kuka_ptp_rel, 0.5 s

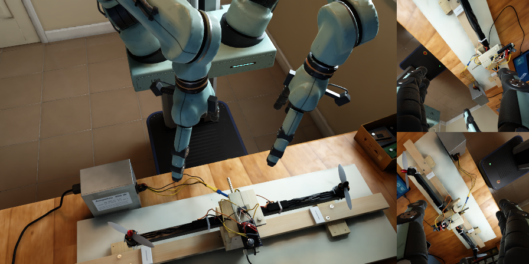R joints -2 29 21 93 -55 83 -133, 585 -138 343, 1 0 -100, -80 60 -1, 152, tips 0 -92 177, 15 90 178, -15 90 178. L joints -23 31 -9 90 -21 71 143, 601 63 339, 0 -25 -97, 84 -53 14, 152, tips 0 92 177, 15 -91 178, -15 -91 178. Torso joints 530. Camera 1015 -230 945, -59 14 -79, 25 97 -1

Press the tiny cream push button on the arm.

R: PTP_REL {A1 -0.03, A2 -2.76, A3 0.56, A4 2.87, A5 0.85, A6 -0.04, A7 0.65}
L: PTP_REL {A1 -0.95, A2 -3.22, A3 -0.30, A4 3.52, A5 -0.22, A6 -0.34, A7 0.72}
